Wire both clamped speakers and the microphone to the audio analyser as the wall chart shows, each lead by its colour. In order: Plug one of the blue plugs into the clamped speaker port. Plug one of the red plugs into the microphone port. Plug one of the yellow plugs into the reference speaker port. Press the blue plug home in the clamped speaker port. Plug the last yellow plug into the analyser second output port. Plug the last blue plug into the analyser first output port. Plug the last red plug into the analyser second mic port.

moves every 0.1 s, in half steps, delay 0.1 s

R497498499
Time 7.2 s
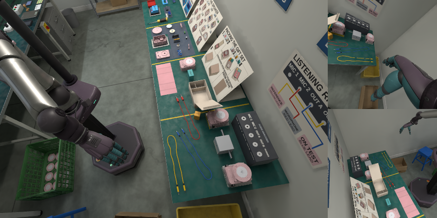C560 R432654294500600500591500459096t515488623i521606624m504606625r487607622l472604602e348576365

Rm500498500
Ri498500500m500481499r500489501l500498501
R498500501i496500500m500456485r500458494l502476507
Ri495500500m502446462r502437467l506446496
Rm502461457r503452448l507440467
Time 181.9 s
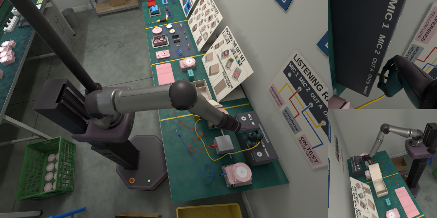C560 R593714310544539419587502548000t518536606i519553608m507545562r489543555l478542551e502616326

hold
R495512496
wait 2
R496508498
R496504498
R496500498
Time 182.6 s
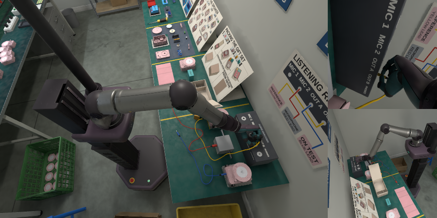C560 R593714310544539419587502549000t518536606i519554608m507545562r489543555l478542551e502616326

R496498498
R498494497
R499492498
hold
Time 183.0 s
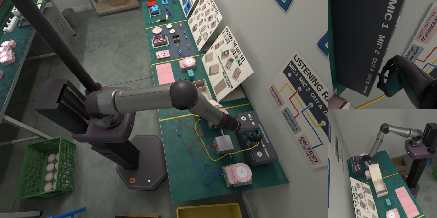C560 R593714310544539419587502549000t518536607i519553608m507545562r489543555l478542551e501615326

hold
hold
hold
hold
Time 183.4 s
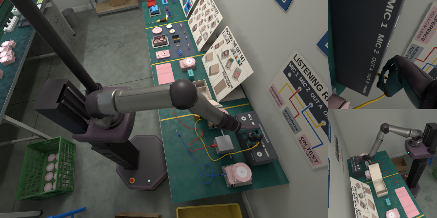C560 R593714310544539419587502548000t520536607i519553608m507545562r489543555l478542551e501615326

R499498498t502517490i503486490
R497500499t501506497i501495497
Rt500499500i500501500
R497500499t500496500i499503500
Rt500494501i499505500
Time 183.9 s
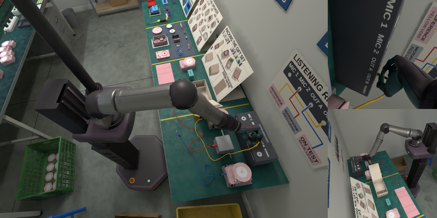C560 R593714310544539419587502548000t520535607i519554608m507545562r489543555l478542551e501615326

Rt499491500i499511500m500499505r500498504l501499504
Rt498496500m500499506r500499503l501499503
Rt498500499m500500506r500498506l501498505
Ri500501500m499500506l500500503
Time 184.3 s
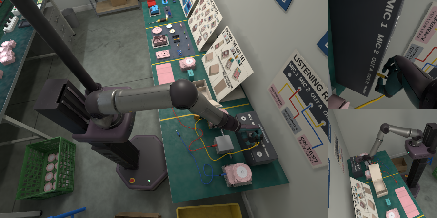C560 R593714310544539419587502548011t519528607i518563608m507544566r490542559l478541554e501615326

Rt499501500m499500506r500500502l500500503
Rr500500502
R497496502m500500502l500500502
R494494506r500500502
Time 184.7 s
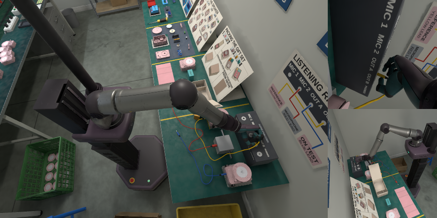C560 R593714310544539419587502548010t518529607i518565608m506544574r490541563l478540557e501615326

R490486514r500500502l501500501
R485480522
R483466525503500501500r500500502l501499501
R479456523509500503500
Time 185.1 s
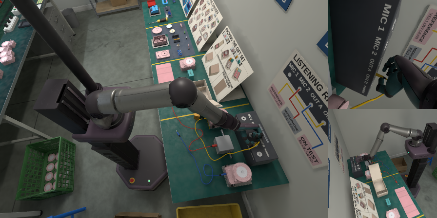C560 R592712312544539419587502548010t518529607i518565608m506543574r490541565l479540559e501613327

R476442518514502507500
R470432513520502508500e464422481
R464432511524502511500
R457442511528502513500
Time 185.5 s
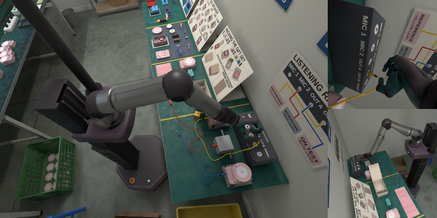C560 R587702316542548423588501548010t518529607i518565608m506543574r490541566l479539560e495598325

R452456510529502515500
R448472512530502516500
R446482512530502516500
R444488513532502515500
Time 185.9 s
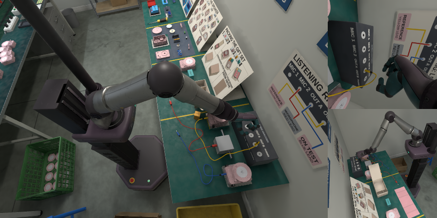C560 R580696318537562431588500547010t518529607i518565608m506543574r490541566l479539560e489589322

R441490512530504514500e464462466
R438492512530504514500
R436492511530502514500
R434492509532502515500
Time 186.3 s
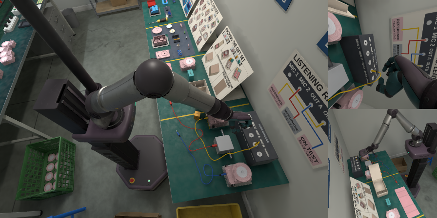C560 R570695321530576443589499546010t518529607i518565608m506543574r490541566l479539560e482582317

R433492508532502515500
R431492507530502516500
R431494507530502516500
R431496507530502516500
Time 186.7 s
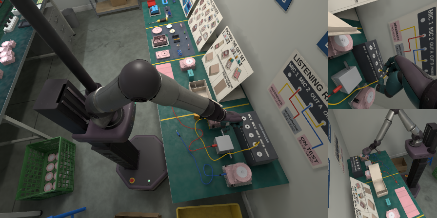C560 R559694324523588458589498545010t518529607i518565608m506543574r490541566l479539560e474576311

R432498509532502515500
R430502510530502514500
R431508507530502514500
R431514507532502515500
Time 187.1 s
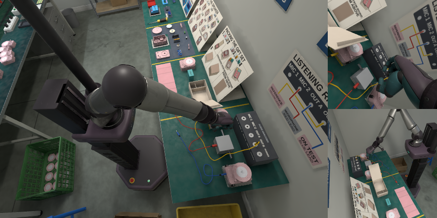C560 R546694326514596475590498543010t518529607i518565608m506543574r490541566l479539560e467573304

R431522507532502515500
R428528507532502515500
R428534507532502515500
R428538507532502515500
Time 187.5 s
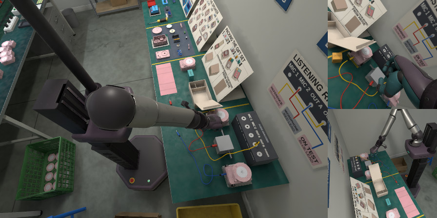C560 R534698329505600493591498542010t518529607i518565608m506543574r490541566l479539560e461576292

R430542510530502514500
R432542509530502514500
R434544509530502514500
R437546510530502516500
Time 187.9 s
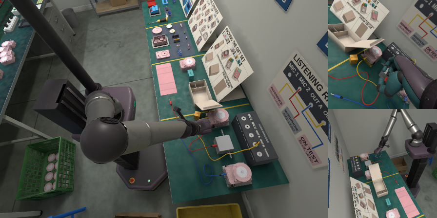C560 R522705331497599511591498540010t518529607i518565608m506543574r490541566l479539560e455586277

R439550513529502515500
R443552516525502512500
R446554516520500508500
R447558518514500507500
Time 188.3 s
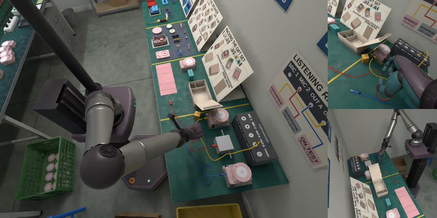C560 R510715334488595530592499539010t518529607i518565608m506543574r490541566l479539560e450603263

R450562518512500507500
R452564522511502505500
R457564521511502505500
R462558518509500503500
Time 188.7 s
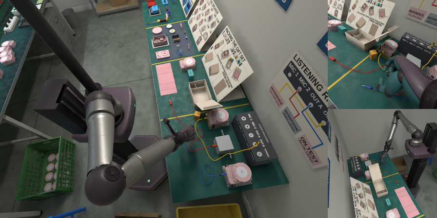C560 R502724337485592536592500539010t518529607i518565608m506543574r490541566l479539560e447614258

R467550515508500504500
R472542511507500503500
R478534510
R483526507504500502500
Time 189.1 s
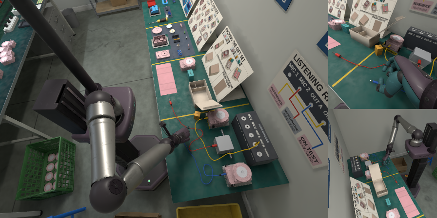C560 R496733340483589541592500539010t518529607i518565608m506543574r490541566l479539560e444627254

R489518505
hold
hold
hold
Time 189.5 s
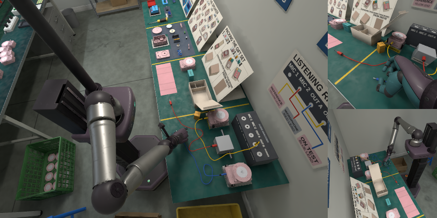C560 R494737341482588543592500539010t518529607i518565608m506543574r490541566l479539560e443632253

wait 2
R498504501
R498510501
R499520503
R498526504
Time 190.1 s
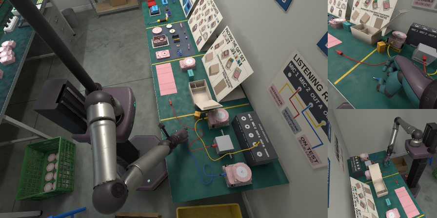C560 R494738341482588543592500539010t518529607i518565608m506543574r490541566l479539560e443633253

R499530506
R498530504
R498530504
R498530501
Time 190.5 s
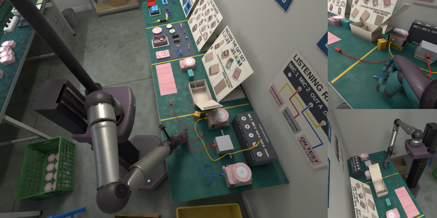C560 R494744342482588543592500539010t518529607i518565608m506543574r490541566l479539560e444640253

R498528501
R498526501
R498522501
R500518500
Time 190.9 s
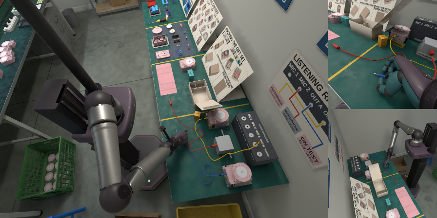C560 R494749342482588543592500539010t518529607i518565608m506543574r490541566l479539560e444643253

hold
R498506501
R498504501
hold
Rt499500500i499500500
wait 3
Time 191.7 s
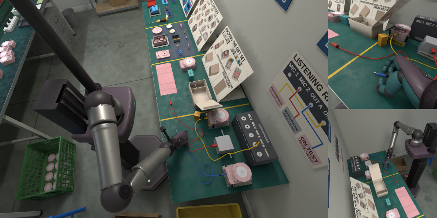C560 R494750342482588543592500539010t518529606i518565607m506543574r490541566l479539560e444645253

R498506501t499505501i500496501
hold
R498506501500502500500t500504500i501495500
Ri501495500
Ri500495500
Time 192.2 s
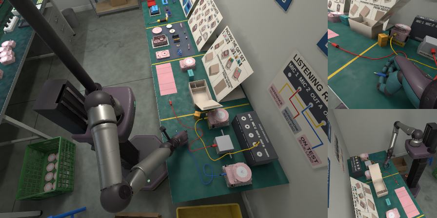C560 R494750342482588543592500538004t518533606i518561607m506543574r490541566l479539560e443646253

Rt499502501i500496501
Rt499503501i500496501
R497506499i500496501
Rt499503500i500495500
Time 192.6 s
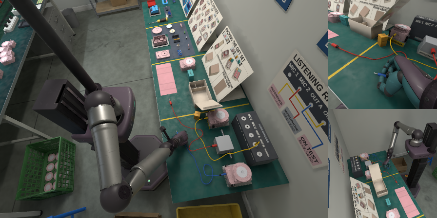C560 R494750342482588544593500538000t518536607i519555608m506543574r490541566l479539560e443646253

Rt499500499i500499499r500500499
Rt500502498i501497498m500500498r500500498l500500498
Rt500504497i501496497m500500497r500500497
Rt500504498m500500497r500500497l501500497
Ri500496499m500500497r500500497
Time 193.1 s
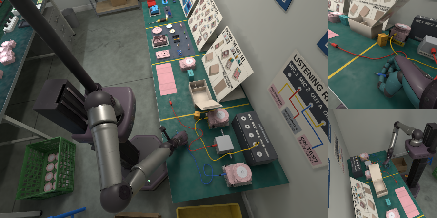C560 R494750342482588543593500538000t519536605i519555607m506544572r490540564l479539558e443646253

Rm500500497r500500497l501501497
R499504498
Rm500500497r500500497l500500498
R499504498500500500500t500505499i501496499m500500497l500500498
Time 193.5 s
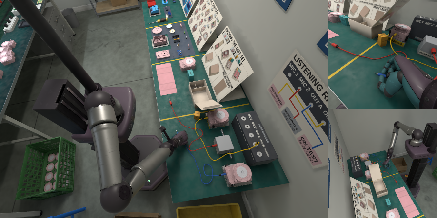C560 R494750342482588544592500538000t519536605i519555607m506544568r490540561l479540555e443646253

Rm500500497r500501497l500500498
hold
Rm500501497r500501498l500501498
R497500499
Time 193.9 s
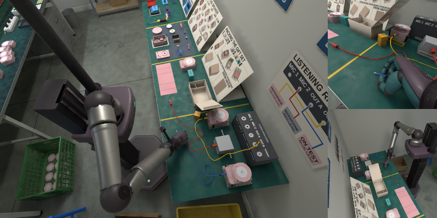C560 R494750342482588544592500538000t519536606i519555607m506544565r490541558l479540552e443646253

R497494499
R498488501t499504498i500495498r500501499l500501499
R498480501
R498476501t499502499i500497499m500500501r500501500l500500501
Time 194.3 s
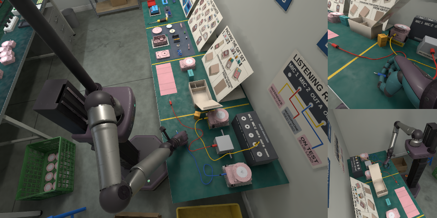C560 R494749342482588544593500538000t518536606i519555608m506545563r490542556l478542551e443644253

R498476501t500502499m500500502r500500502l501499502
R498482501m500500503r500500503l501499503
Rm500500503
hold
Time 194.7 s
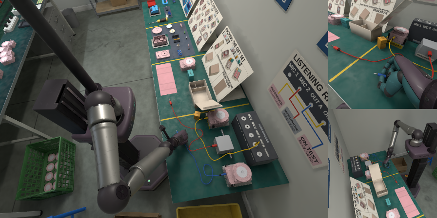C560 R494746342482588543592500538000t518536606i519555608m506544565r490542559l479540553e443642253

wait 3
R498500501m500499501r500499501l500500501
hold
hold
R499496503t501504498i501495497
R499492503t501508496i502493495m500501499r500501499l500500499
R498486501t501509496i502491495m500501498r500501498l500501498
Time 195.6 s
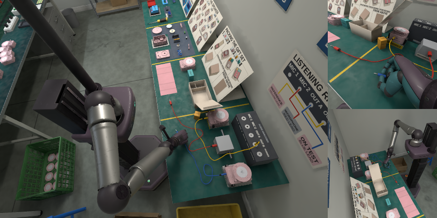C560 R494746342482588544592500538000t518536606i519554608m506543567r490541560l479540555e443641253

R498484501m500500497r500501497
R497484499m500500497l500501498
R497486499t500509495m500501498r500501498
Rl500500499
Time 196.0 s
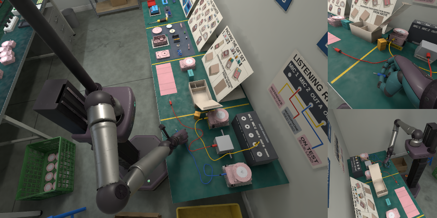C560 R494743342482588544593500538000t519536607i520554608m506544564r490542557l478542552e443639253

hold
R498498501
hold
hold
R500492500501500497500
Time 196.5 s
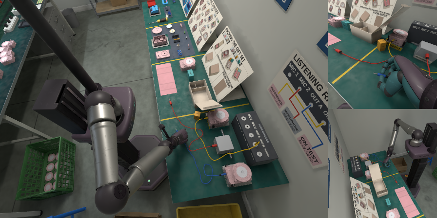C560 R494742342482588544593500538000t518536607i520554608m506545563r490543556l478542551e443638253

R504486499499500496500
R509474496500500493500
R514466493499500491500
R521456491501500487500
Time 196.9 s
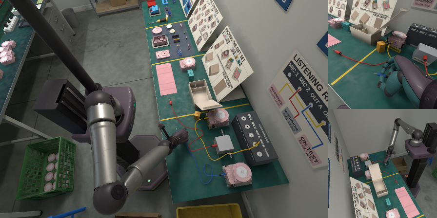C560 R496739341485589544592497538000t518536607i520554608m506545563r490543556l478542551e442637253

R524448489500500486500
R527446487501498483500
R531446485498498482500t501509495i500491494m500500499
R534450483498498482500
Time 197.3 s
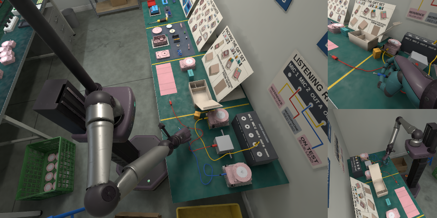C560 R500731339492590543592489539000t518536606i520554608m506545563r490543556l478542551e438633252

R537452483497498481500
R536454481497498481500
R537454480497498481500
R538456478495498482500
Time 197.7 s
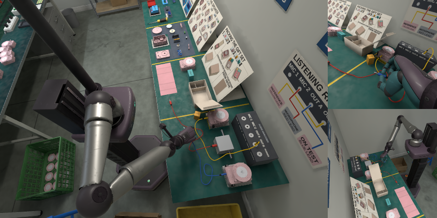C560 R507722336502591541589480540000t518536606i519554608m506545562r490543556l478542551e434629251

R540456476494496480500
R542458477494496480500
R543460479494498480500
R546462479497498481500
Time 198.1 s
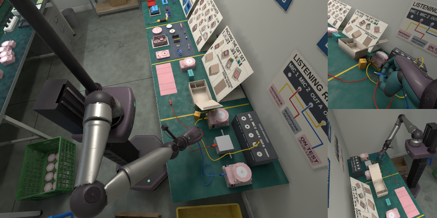C560 R516714331513592538585470543000t518536606i519554608m506545562r490543556l478542551e431627251

R547464481496498479500
R550466482492496481500
R551466483486496483500
R553468487485498484500
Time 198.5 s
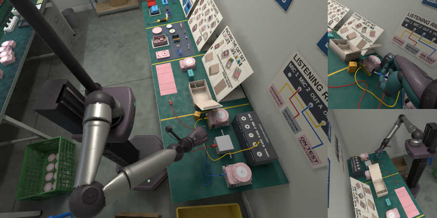C560 R524709327522591535581463546000t518536606i519554608m506545562r490543556l478542551e430627251

R554470488486498485500
R553472489486498485500
R552470488484498487500
R553470489484498487500
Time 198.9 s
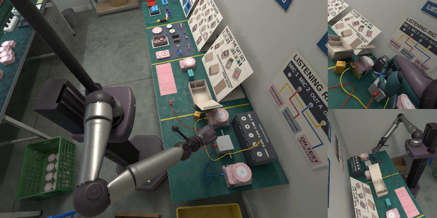C560 R534704325529592527577461550000t519536606i519554608m506545562r490543556l478542551e435624252

R554470491484498487500
R555472493485496484500
R557476492483496485500
R557480492483498485500
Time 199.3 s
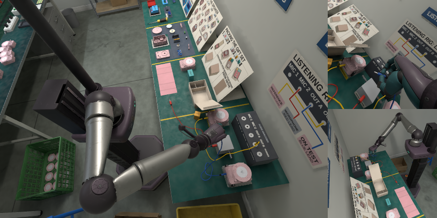C560 R544699322536591519573460556000t519536606i519554608m506545562r490543556l478542551e441620254

R559482492483498485500
R558486493480498484500
R556492494477500484500
R552496495475504488500
